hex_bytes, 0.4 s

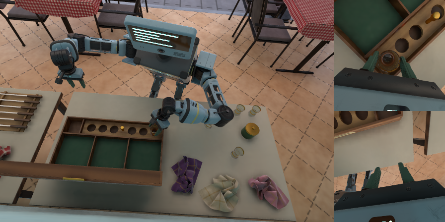R -454 819 625, 0 100 0, -100 0 5, 50. L -18 940 417, -36 91 -23, -53 0 85, 57. Base. Camera 1022, 5 86 50, 100 -6 0

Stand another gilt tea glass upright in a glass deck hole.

8008008008008008008C28087FC7E1800800800614800800800
